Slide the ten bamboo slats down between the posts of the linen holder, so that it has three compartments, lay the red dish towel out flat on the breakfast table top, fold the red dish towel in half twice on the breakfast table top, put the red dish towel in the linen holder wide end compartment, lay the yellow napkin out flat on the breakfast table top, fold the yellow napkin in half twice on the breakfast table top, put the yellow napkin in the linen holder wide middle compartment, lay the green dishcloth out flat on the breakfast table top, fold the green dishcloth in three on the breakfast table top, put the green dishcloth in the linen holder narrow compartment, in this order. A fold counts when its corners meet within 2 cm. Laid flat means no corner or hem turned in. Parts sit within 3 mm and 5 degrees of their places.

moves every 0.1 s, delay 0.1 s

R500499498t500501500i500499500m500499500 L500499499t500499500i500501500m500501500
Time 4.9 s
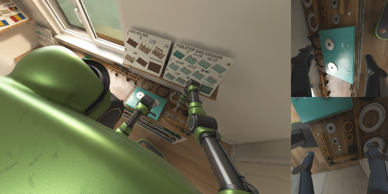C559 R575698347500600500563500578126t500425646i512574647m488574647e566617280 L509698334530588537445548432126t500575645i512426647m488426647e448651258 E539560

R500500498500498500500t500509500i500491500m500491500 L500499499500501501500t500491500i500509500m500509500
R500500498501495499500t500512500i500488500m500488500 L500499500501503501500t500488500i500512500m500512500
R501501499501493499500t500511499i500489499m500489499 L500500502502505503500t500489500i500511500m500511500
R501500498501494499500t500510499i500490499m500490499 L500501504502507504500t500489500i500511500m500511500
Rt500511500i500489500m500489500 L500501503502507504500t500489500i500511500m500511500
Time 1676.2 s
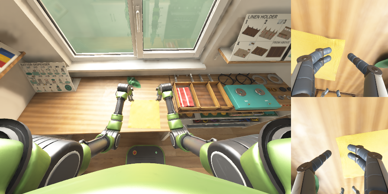C558 R528697374484599496494495400040t500471646i512528646m488528647e549650273 L466696372516599496491505599040t500529645i512472646m488472647e447650272 E500558

R500477478503499499500 L500480477503501500500
R501480476 L499483477
R501484478502499500500 L499487480
R501490485 L499492487501500500500
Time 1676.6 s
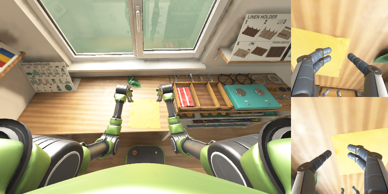C558 R528690368485599499494499400040t500471646i512528646m488528647e550652268 L466690366516599500492502600040t500529645i512472646m488472647e446652266 E500558

hold
L500498497
hold
R500499499
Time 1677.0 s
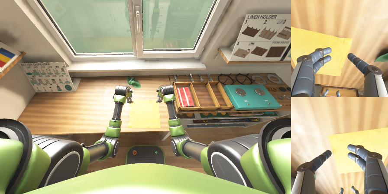C558 R528689365485599500495499400040t500471646i512528646m488528647e550652265 L466689364516599500492501600040t500529645i512472646m488472647e446653263 E500558

hold
B496500500
B483500501
B467501502
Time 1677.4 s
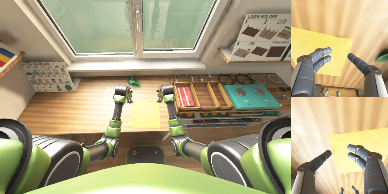C558 R528689365485599500495499400040t500471646i512528646m488528647e550652264 L466689363516599500492501600040t500529645i512472646m488472647e446653262 E500558

L500497495 B455501503
B451501503
B456500502
B470500501
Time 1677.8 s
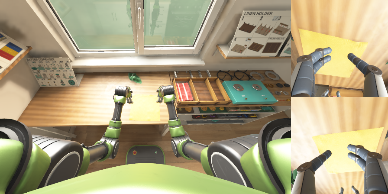C558 R528688365485599500495499400040t500471646i512528646m488528647e551653264 L466689363516599500492501600040t500529645i512472646m488472647e446653261 E500558

R501503506 B487500501
hold
hold
hold
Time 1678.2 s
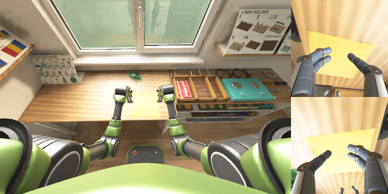C558 R528689366485599500495499400040t500471646i512528646m488528647e550652265 L466689364516599500492501600040t500529645i512472646m488472647e446653263 E500558

hold
hold
hold
hold
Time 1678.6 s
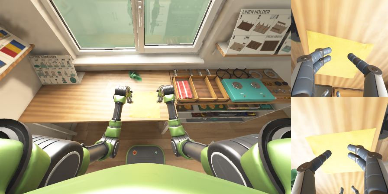C558 R528688365485599500495499400040t500471646i512528646m488528647e550652265 L466689364516599500492501600040t500529645i512472646m488472647e446653263 E500558

hold
hold
hold
hold
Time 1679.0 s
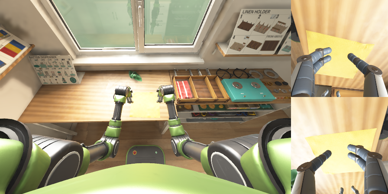C558 R528689365485599500495499400040t500471646i512528646m488528647e550652264 L466689364516599500492501600040t500529645i512472646m488472647e446653262 E500558

hold
R500500498 L500500498
R499504494501500499500 L501504496501500501500
R498510489503500498500 L502509493503501502500
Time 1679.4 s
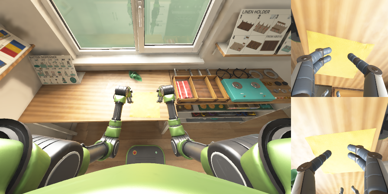C558 R528689365485599500495499400040t500471646i512528646m488528647e550652265 L466689364516599500492501600040t500529645i512472646m488472647e446653263 E500558

R497516480506500497500 L503515488506501504500
R496522473508500496500 L504520483508501505500
R496524471509500495500 L504523480509501506500
R497525474509500494500 L505524480509501506500
